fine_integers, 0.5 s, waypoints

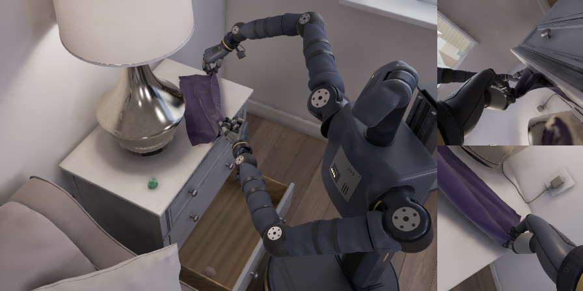R 287 -771 770, 3 -9 -100, 100 -8 4, 0, tips 14 40 125, 26 49 125, 6 50 126, -10 43 56, -22 42 51. L 346 -427 832, 50 -87 6, 85 50 19, 0, tips 13 -39 125, 24 -48 125, 6 -50 127, -10 -43 56, -22 -42 51. Camera 692 661 2007, -19 -63 -75, -96 28 1
28725,-77052,77038,22430,20725,-562,0,1442,4038,12546,2584,4870,12525,592,5037,12563,-1002,4266,5604,-2169,4189,5125,34599,-42677,83246,9015,12583,-6833,0,1269,-3949,12453,2352,-4759,12484,633,-4976,12685,-1006,-4323,5570,-2183,-4161,5094

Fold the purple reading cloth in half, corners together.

27700,-76646,75906,22584,20657,-146,0,1947,7783,10582,1754,3138,11647,420,3228,11440,-1049,4222,5643,-2103,4107,5188,34221,-42652,82897,8959,12741,-6920,0,1958,-7417,10648,1797,-3102,11699,354,-3021,11465,-1021,-4351,5553,-2144,-4159,5091
